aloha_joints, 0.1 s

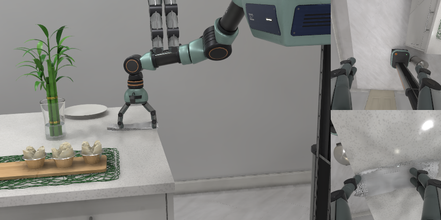R joints 7 45 66 47 -79 -7, 416 -576 926, 1 1 -100, 98 -18 1, 108, tips 0 -64 145, 12 60 147, -12 62 146. L joints -6 142 117 -43 63 -72, 410 363 1343, 0 0 -100, 0 -100 0, 126, tips 0 75 145, 12 -74 147, -12 -74 147. Torso joints 906. Camera 485 1097 1415, -10 -96 -25, -99 12 -4
[-0.113, 2.484, 2.047, -0.754, 1.093, -1.249, 1.00, 0.000, 0.075, 0.145, 0.012, -0.074, 0.147, -0.012, -0.074, 0.147, 0.121, 0.794, 1.146, 0.813, -1.385, -0.126, 0.86, 0.000, -0.064, 0.145, 0.012, 0.060, 0.147, -0.012, 0.062, 0.146, 0.906]

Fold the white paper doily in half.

[-0.116, 2.492, 2.045, -0.746, 1.090, -1.253, 1.00, 0.000, 0.075, 0.145, 0.012, -0.074, 0.147, -0.012, -0.074, 0.147, 0.179, 0.759, 1.086, 0.767, -1.396, -0.153, 0.99, 0.000, -0.073, 0.144, 0.012, 0.074, 0.144, -0.012, 0.067, 0.146, 0.905]
